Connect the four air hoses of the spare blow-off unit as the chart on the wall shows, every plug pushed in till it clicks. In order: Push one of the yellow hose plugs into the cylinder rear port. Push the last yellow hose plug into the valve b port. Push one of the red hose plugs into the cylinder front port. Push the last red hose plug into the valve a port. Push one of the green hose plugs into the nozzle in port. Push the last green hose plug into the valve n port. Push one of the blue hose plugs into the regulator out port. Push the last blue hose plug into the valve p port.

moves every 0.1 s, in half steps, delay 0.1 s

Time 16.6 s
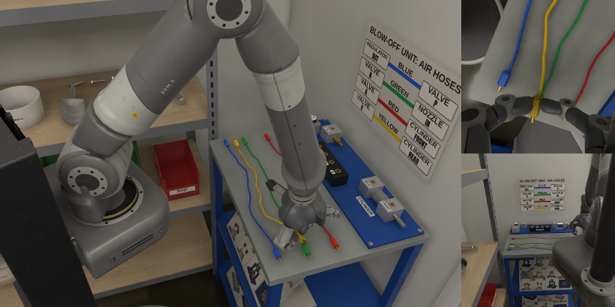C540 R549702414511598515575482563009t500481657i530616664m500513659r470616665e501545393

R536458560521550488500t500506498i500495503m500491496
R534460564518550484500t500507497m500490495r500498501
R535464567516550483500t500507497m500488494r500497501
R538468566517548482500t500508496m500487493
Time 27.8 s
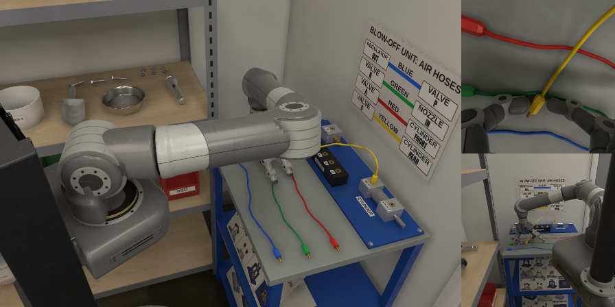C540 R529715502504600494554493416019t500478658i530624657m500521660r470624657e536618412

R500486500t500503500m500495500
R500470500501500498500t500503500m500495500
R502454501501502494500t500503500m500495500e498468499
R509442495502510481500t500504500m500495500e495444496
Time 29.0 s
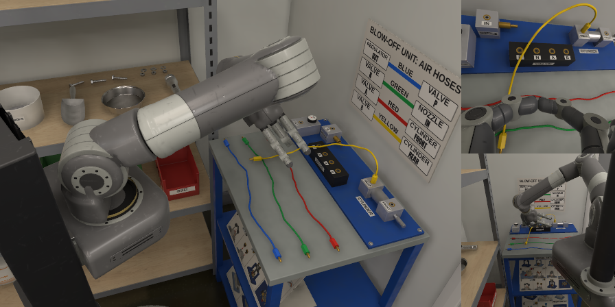C540 R551687491564577492511480403000t500488659i530624657m500508661r470624657e529585413

R577482462506526448500t500515488i500493506m500474481r500493506e480492553
R577486462506526448500t500517488i500492506m500473480r500493506e482506558
R578490465506526448500t500516489i500492506r500492506e485520561
R574502468505526452500i500492506r500492506e491538564
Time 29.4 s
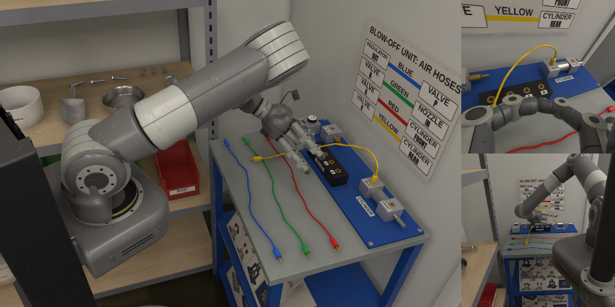C540 R569683483586548480484487402000t500490657i530617663m500506659r470618663e525583423

R569514470504522458500i500492505r500492506e495552559
R558522474503518464500i500492505r500492505e497558549
R545526479502514472500i500492505r500493504e499558541
R533528485500508485500i500492505r500496502e503546523
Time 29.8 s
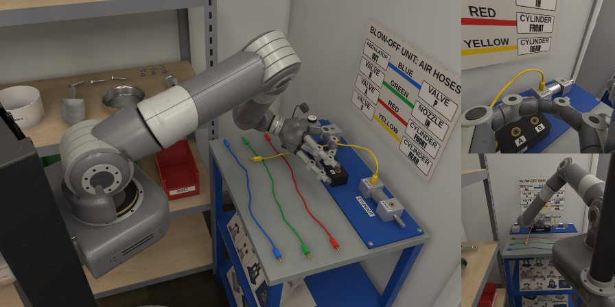C540 R585685476592520466466499406000t500490657i530606670m500506659r470606671e524595436

R527528490i500492504r500495503e506532505
R514518493i500491504r500494503e507522499
R503508497500500500500
Ri500496502
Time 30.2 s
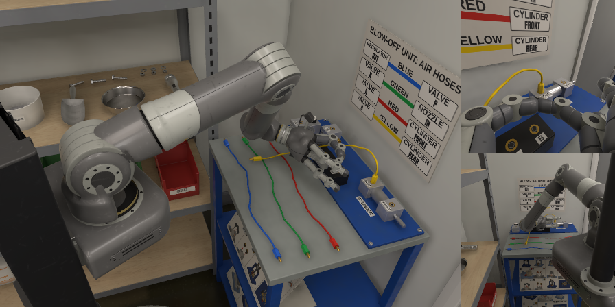C540 R588689474592518465464500407000t500490657i530597675m500506659r470601674e525600437

Rr500496501
R497498501t500515490m500475482r500497501
R485492504t500508493i500508497m500484488r500505497
R468488507t500495500i500517491m500502497r500520489
R455484512500496509500t500486501i500522487m500516501r500521487
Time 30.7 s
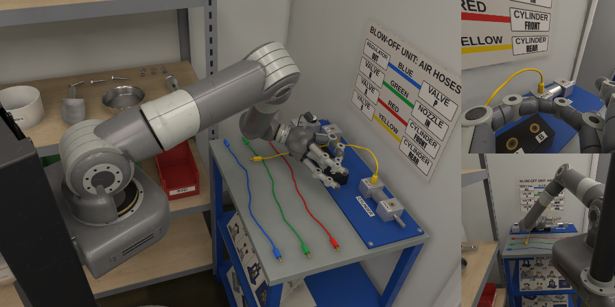C540 R587689475592518465465500406000t500489657i530597675m500506659r470597675e524599438

R449482516502490521500t500486502m500517502r500518488e500458476
R449480516512484532500t500489501i500514489r500511491
R449480516521476540500i500509492r500508493
R444484521525470542500e518440389
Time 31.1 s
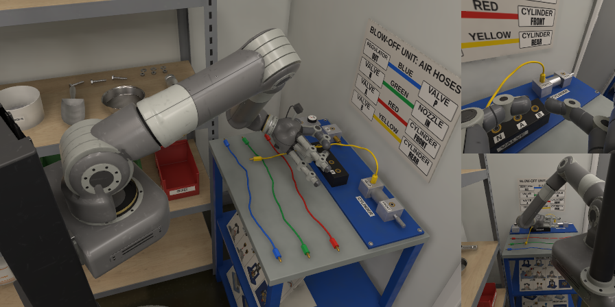C540 R576685478591532473472499404021t500477658i530619662m500521660r470621661e524589432

R438490525523466541500m500501500r500502498e517460385
R439496527513466543500i500501499e514474392
R439500527503466547500
R441500528493468549500
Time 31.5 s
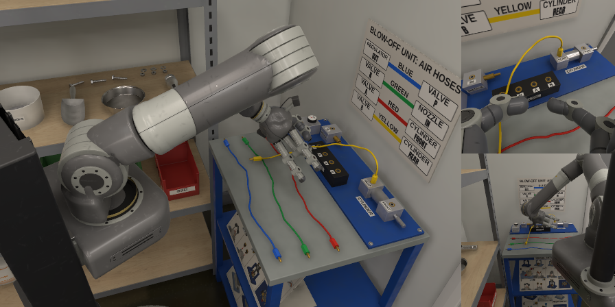C540 R562684484579562500494508400026t500474658i530625657m500523660r470624657e527579409

R445500528484470550500e506502454
R446504530479474550500e509516480
R447508535477478551500e512526508
R436514539476478553500e514536526
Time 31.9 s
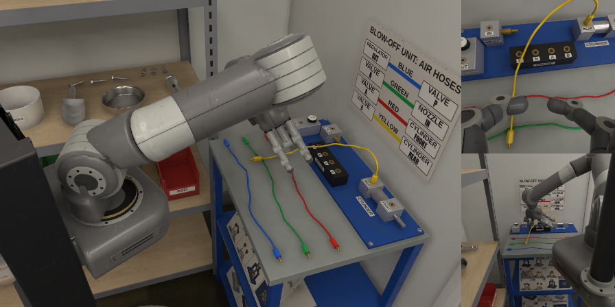C540 R547685491546588505517497401026t500474658i530625657m500523660r470625657e529580401

R427524539479480552500e517550541
R429540540484484545500e516558547
R437554537489488539500e516568547
R455564526495492526500
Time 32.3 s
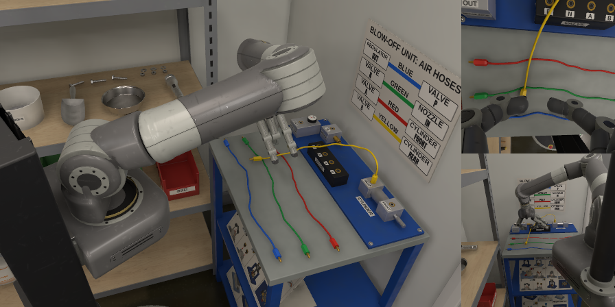C540 R531692499513599495533491406026t500474658i530625657m500523660r470625657e532593411

R477566512500494515500
R490554502
R498540499
R500522500500500500500e504520502
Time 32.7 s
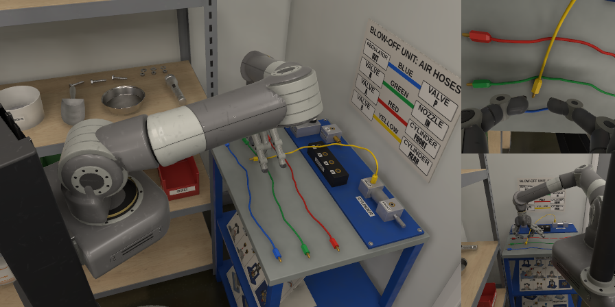C540 R526704502502600494537493407026t500474658i530625657m500523660r470625657e533600414

hold
hold
hold
R501520498
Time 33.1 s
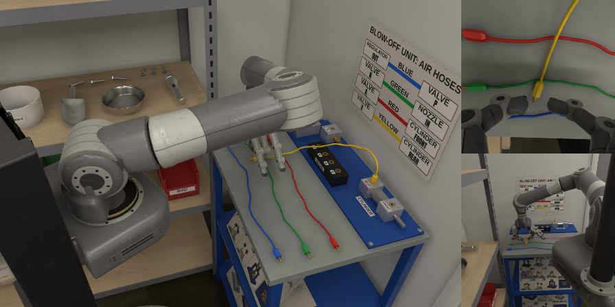C540 R526707502502600493537493407026t500474658i530625657m500523660r470625657e534603414

R503540497
R503538499500498500500
R502526501
R500516500
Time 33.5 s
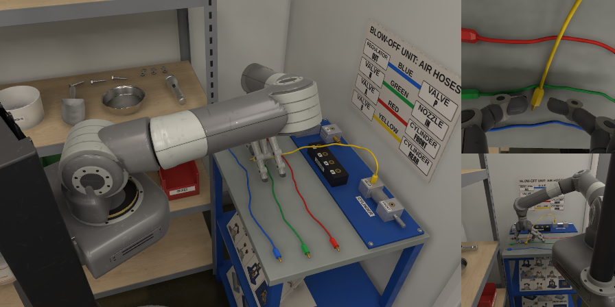C540 R527713502502600493537493408026t500474658i530625657m500523660r470625657e534607415

R501508498
R505502498500506500500e502508495
R511500501500512500500e502506496
R513500501500514500500
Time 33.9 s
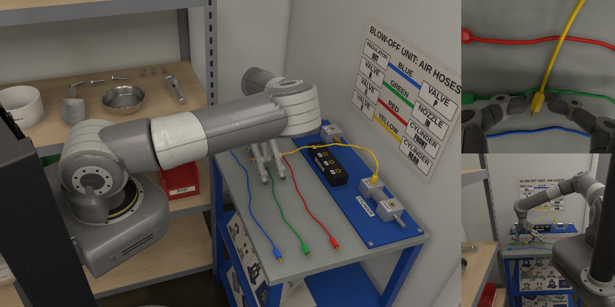C540 R528715501502600493535493407026t500474658i530625657m500523660r470625657e535609415

R510500502500512500500
R504502502500508500500
hold
Rt500501501
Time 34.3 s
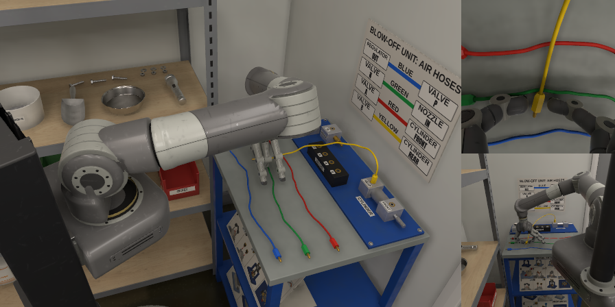C540 R529715502502600493528493404026t500474658i530625657m500523660r470625657e534608416

hold
hold
R503502497500492500500
R508500497500484500500
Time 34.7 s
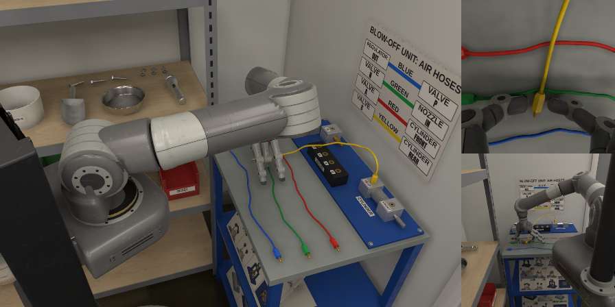C540 R529715502502600493528493404025t500475658i530625657m500523660r470625657e534608416

R508502497500482500500
R507502499500484500500
R504504500500490500500t500499500
hold
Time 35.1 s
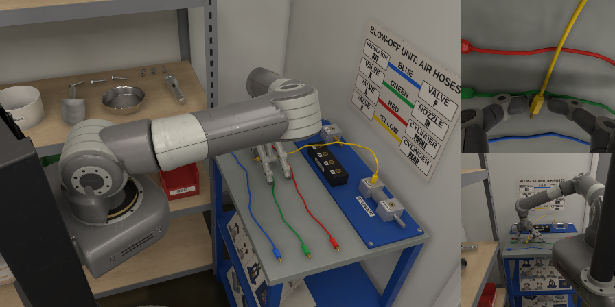C540 R531715502502600494541494409025t500475658i530625657m500523660r470625657e535610414

R501504498
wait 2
Rt500504501m500495500
hold
Rm500495500
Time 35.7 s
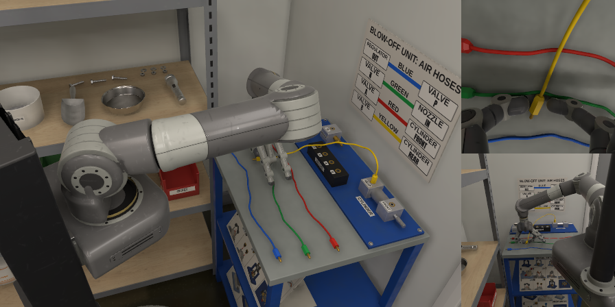C540 R531715502502600494541494409022t500476657i530625657m500521660r470625657e535610414

Rt500503501m500495500
Rt500503501m500495500
Rt500503500m500495500
Rt500502499i500499501m500495498r500500501
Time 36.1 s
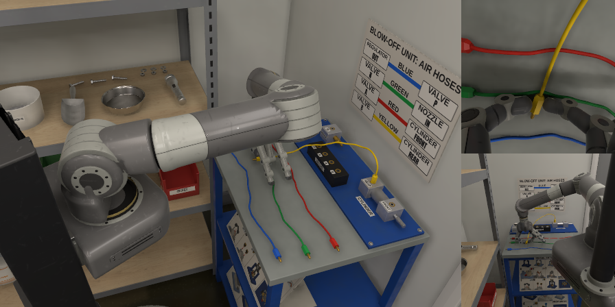C540 R531715502502600495541494409013t500480658i530625657m500516661r470625657e535610414

Rt500509495i500495504m500484491r500495505
Rt500515491i500493506m500475483r500493506
Rt500517490i500492506m500472481r500491508
Ri500492506r500492506
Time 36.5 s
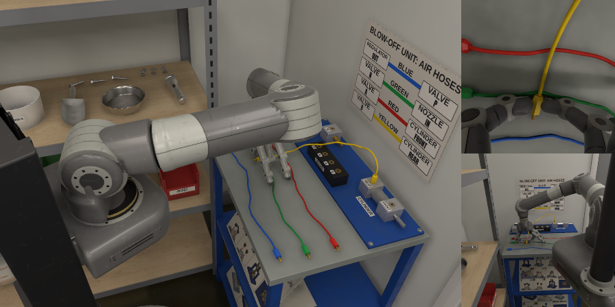C540 R531716502502600494541494409008t500482656i530618662m500513659r470618663e535610414

Ri500492506r500492506
Rt500517491i500492505r500492506
R500496500i500492505r500492505
R502490501i500492505
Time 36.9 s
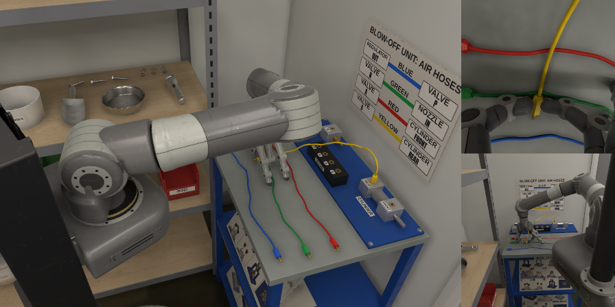C540 R531715501502600494541493409008t500482656i530609668m500513659r470610669e535609414

R500478500i500492505m500473482r500497502
R500464500499500497500i500492504r500495503e498480495
R503450497501506487500i500491504r500495503
R511438490502512472500i500493504r500497501
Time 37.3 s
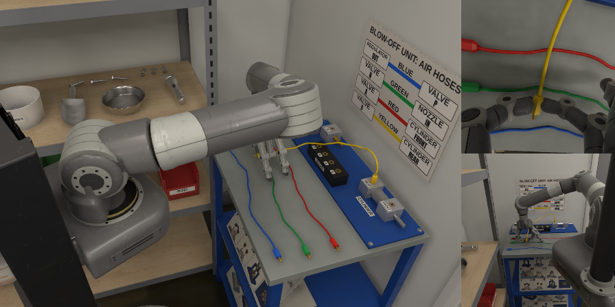C540 R531710501505600494540493409008t500482657i530600673m500513660r470604672e535607414

R524430482502516461500r500498501e476410504
R538430480502520452500r500498501e470410508
R554440474501522450500r500496502
R562454469502522448500
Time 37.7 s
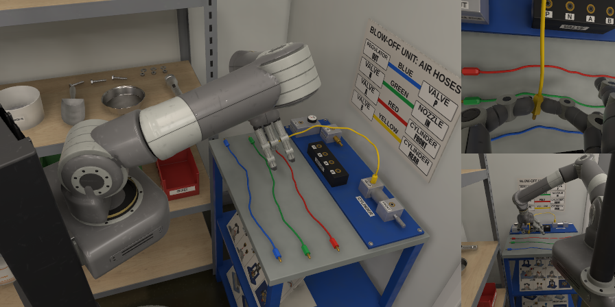C540 R541693496539592493520484403008t500482657i530595677m500513660r470600674e528584415

R568466467504520449500e470452528
R575472466504520449500e475470530
R578476463502522448500r500498501e476484542
R574480463502522448500e479496550
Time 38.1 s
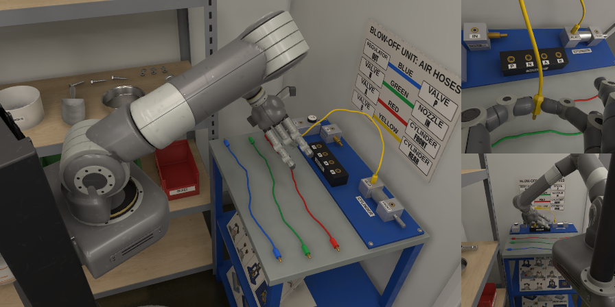C540 R558686488569571486498483401007t500482657i530595677m500513660r470598675e522576421

R572484463502522448500e483510556
R574490463503522446500e487526562
R574500468501522450500e492544565
R571510471501520454500e496556562
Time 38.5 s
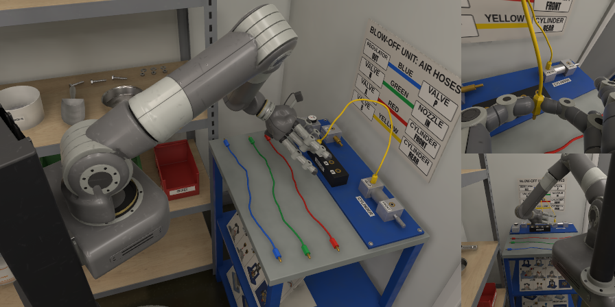C540 R572683481587544476478490403007t500482657i530595677m500513660r470597676e519578430

R560518475500516461500e499562555
R548524478500514467500e501564547
R536528484499508478500
R527530488
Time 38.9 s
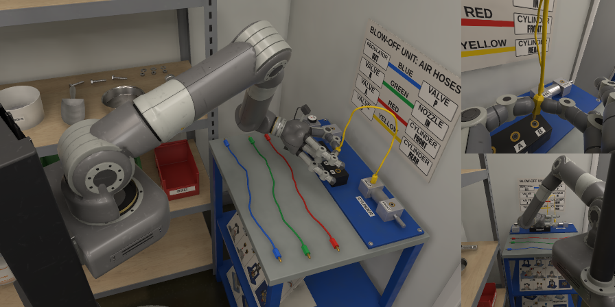C540 R586687475592519466465499406007t500482657i530595677m500513660r470597676e519593442

R519522491499502497500
hold
hold
hold
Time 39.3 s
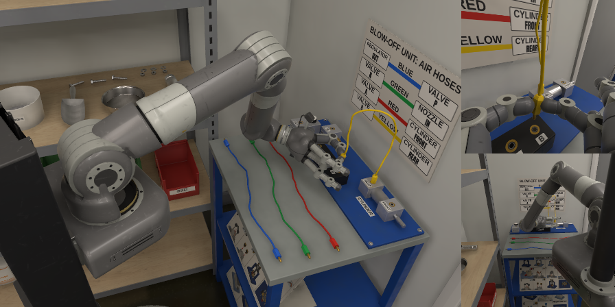C540 R588689474592517465464499407007t500482657i530595677m500513660r470597676e520596443

hold
hold
hold
R502520496
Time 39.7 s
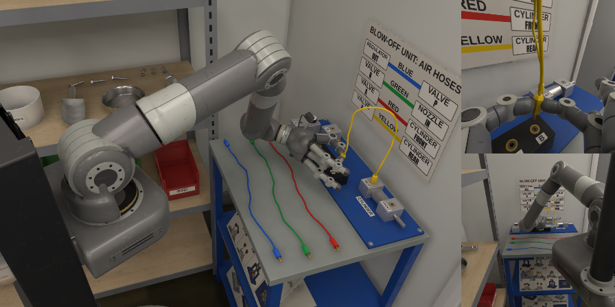C540 R588689474592517465464499407007t500482657i530595677m500513660r470597676e520596443

R503538493
R502536495e507528499
R499522497
R499512497
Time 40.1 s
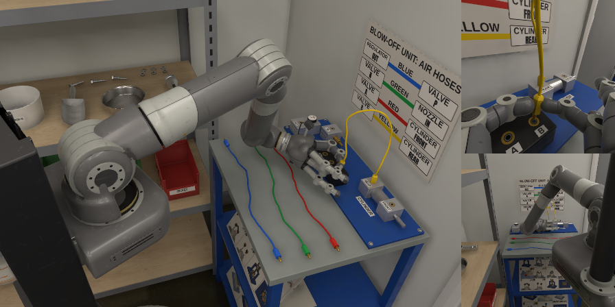C540 R589696473592517465464499407007t500482657i530595677m500513660r470597676e521601443

R497510501502498501500
R497508501
R498506499500500500500
R497506501
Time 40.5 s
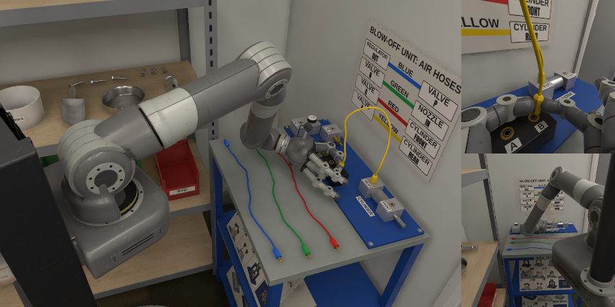C540 R588697473592517466465500406007t500482657i530595677m500513660r470597676e521603444

R497508503
R494508504
R493508506
R493508506
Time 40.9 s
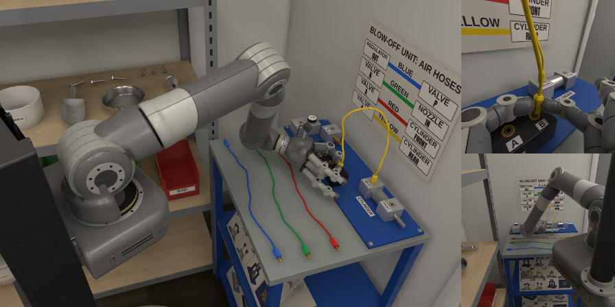C540 R588698474592517465465500406007t500483657i530595677m500513660r470597676e521603444

hold
R497504501
hold
hold
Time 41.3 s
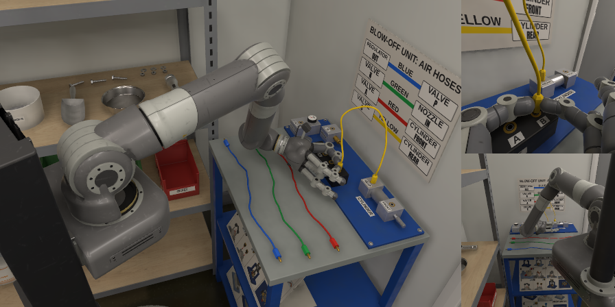C540 R587698475592517465465500406006t500483657i530595677m500512660r470597676e521604445

hold
hold
hold
hold
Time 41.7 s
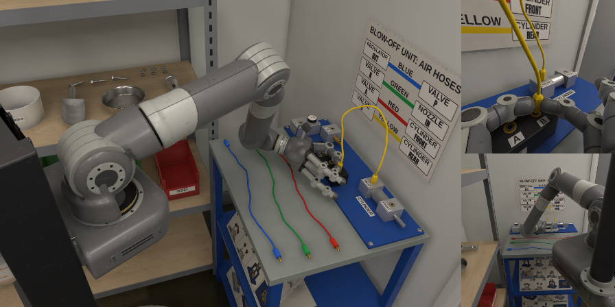C540 R587698475592517465465500406006t500483657i530595677m500512660r470597676e521604445

hold
hold
hold
R498508499501500503500
R497512501502500505500
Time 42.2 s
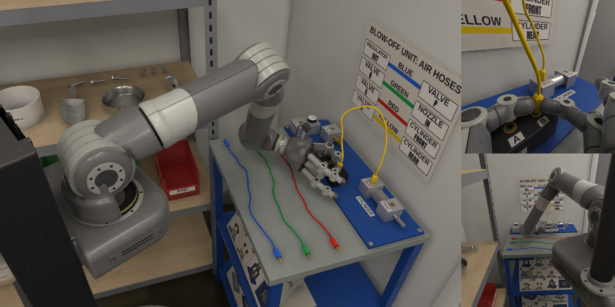C540 R588698475592517465465500406006t500483657i530595677m500512660r470597676e521604445

R496516500503500508500
R496522498503500508500
R496526500503500508500
R496528500503500508500
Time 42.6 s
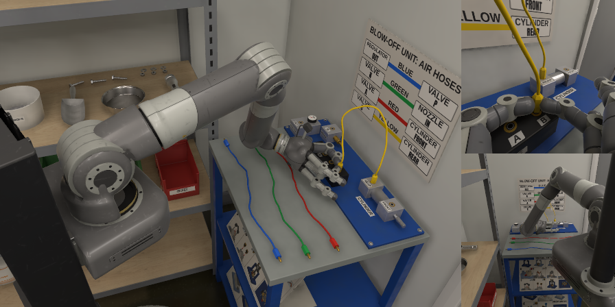C540 R588699475592521466465500406006t500483657i530595677m500512660r470597676e521603444

hold
hold
hold
hold
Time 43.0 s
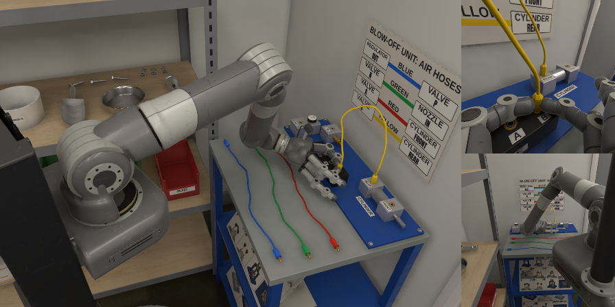C540 R588700475591523466465500406006t500483657i530595677m500513660r470597676e522603443

R497512497500502504500t500514492m500476484r500499500
R498504495t500506497m500489494
R498502495t500499500m500500501r500501500e505500494
Rt500498500m500502500r500501500
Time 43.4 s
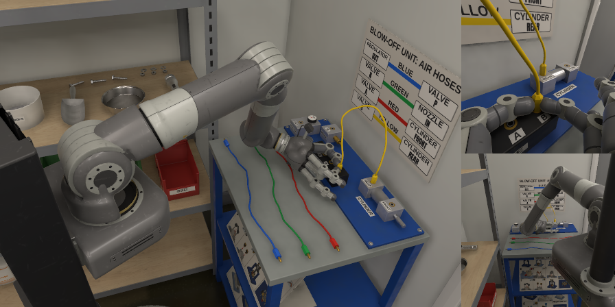C540 R587700475591524466465500406007t500482657i530595677m500512660r470596676e522602443

R499502497t500497500m500504500
R496500500500500500500t500496500m500505500
R485494509t500491501i500512493m500510500r500511494
R475486517t500492500i500517491m500508500r500519488
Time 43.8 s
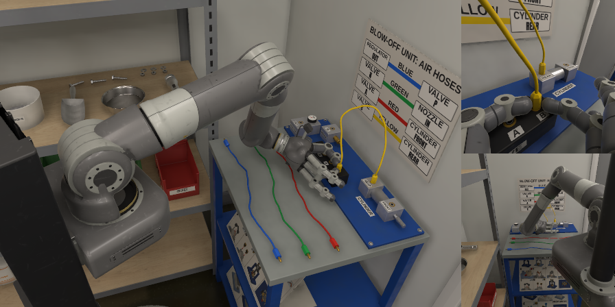C540 R586700475591524466465500406017t500477658i530597676m500518660r470599675e522602443

R468474527496494505500t500497500i500517490r500520487
R465462533491484509500i500516489r500516488e492460494
R465448533487472514500i500512491r500510492e499438469
R466442522483462518500i500510492r500506495e504420443
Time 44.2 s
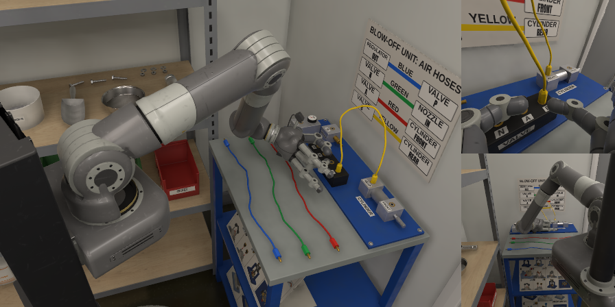C540 R579694481592527473473494404026t500474657i530616664m500523660r470619662e520596443

R472448485485454518500i500506495r500504497e507408413
R478464446486450516500e510410386
R489482423487450514500i500502498e508426376
R499498416488452512500e502440376
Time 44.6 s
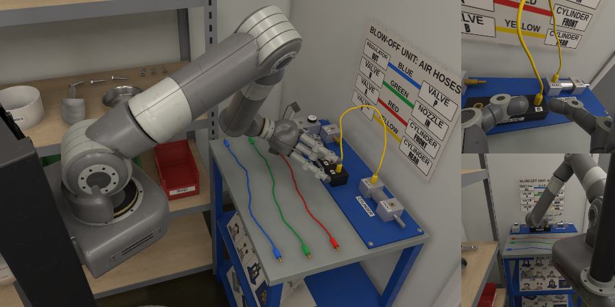C540 R573684476593538502510481402026t500474658i530624657m500523660r470624658e521578426

R501506417484454510500r500501499e492446382
R500506419482454511500
R500508419476454513500r500502498
R500508423471456515500
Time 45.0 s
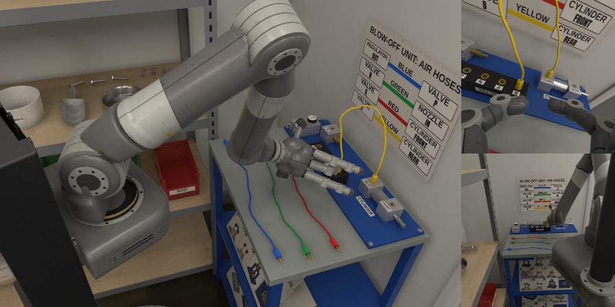C540 R573685457582549530548469418026t500474657i530625657m500524660r470623659e517562396

R500508428468458516500
R502508433467462520500
R503508435464464521500
R504504438461464522500
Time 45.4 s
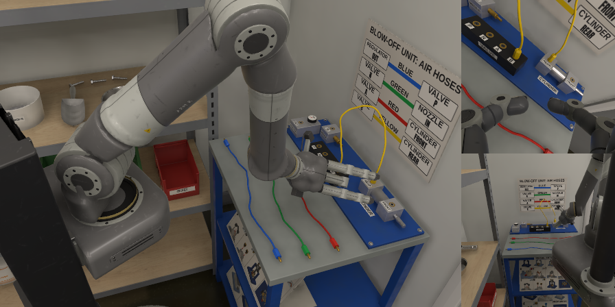C540 R573687444567564537571460442026t500474657i530625657m500524660r470623659e509552388

R505504441463466523500
R507502442462468525500
R507506442462468525500
R507510446462468525500
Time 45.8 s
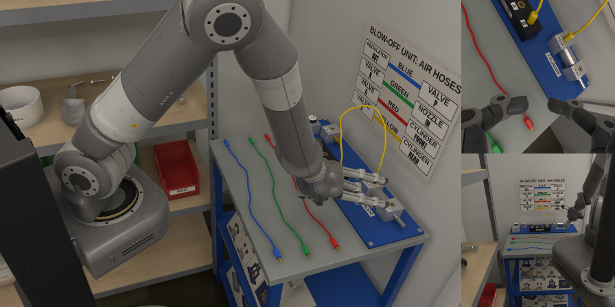C540 R573688431545584531589461475026t500474657i530625657m500524660r470623659e500545384

R508518449462470525500
R507526455464468525500
R506534463469468525500
R506540472472472522500
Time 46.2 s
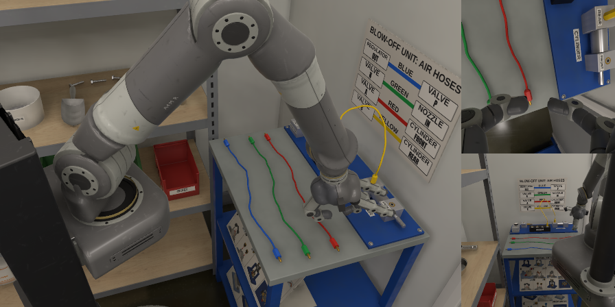C540 R574694419520597513597478511026t500474657i530625657m500524660r470623659e505550383

R504544482478476519500
R503544493483482514500
R502540496490490507500
R500536496497496503500
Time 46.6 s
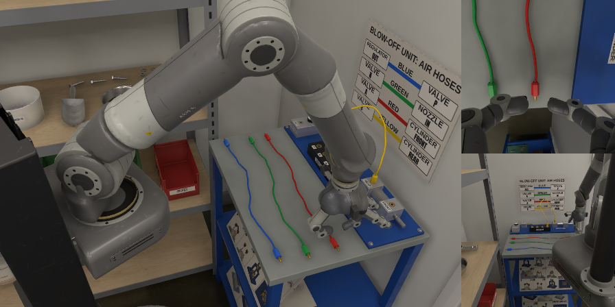C540 R574703417508600503596491527026t500474657i530625657m500524660r470623659e512556386

R499524497
R500510500
hold
hold
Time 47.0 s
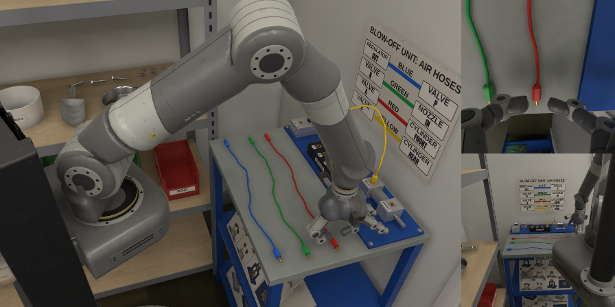C540 R574707416508600503596492528026t500474657i530625657m500524660r470623659e516560387

R500516504501502498500
R500532509
R501534507500502500500
R501528503
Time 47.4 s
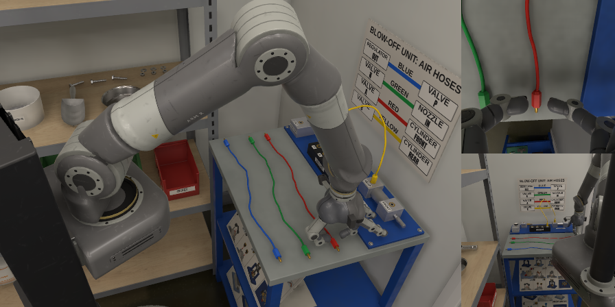C540 R574712417508600503596492527026t500474657i530625657m500524660r470623659e517562389

R500520500
R500514500
hold
hold
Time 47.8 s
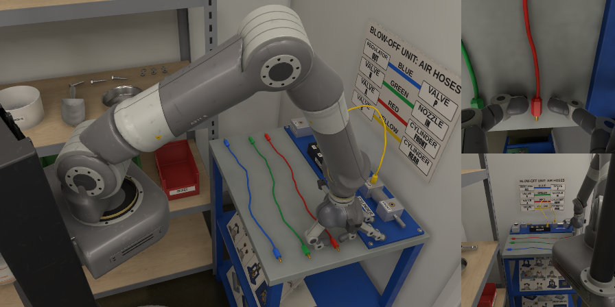C540 R574715417508600503596492526026t500475657i530625657m500524660r470623659e520565390

Rt500503501m500495500r500502498
Rt500504501
Rm500495500
Rt500503501m500495500
Rt500502501m500495500
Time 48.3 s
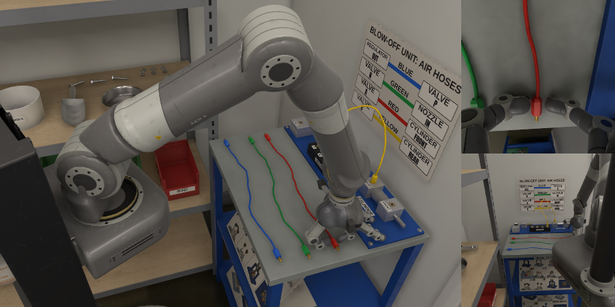C540 R574715417508600503596492526018t500478657i530625657m500519660r470622660e520565390

Rt500502501m500495500
Rt500503501m500495500
Rt500499500m500499499
Rt500501499i500497502m500495497r500501499
R502496501t500503499i500495504m500494497
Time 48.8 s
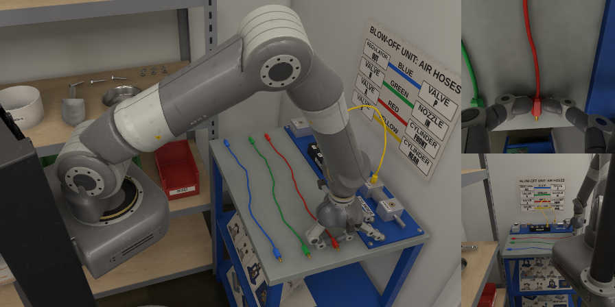C540 R574715418508600503596492526011t500480657i530625657m500514661r470622660e520565390

R502484501i500495504r500499500
R501468503i500497503
R501456503503504497500t500503499i500497503m500496498r500501499
R505448504513514491500t500504499i500497503m500495498r500503498
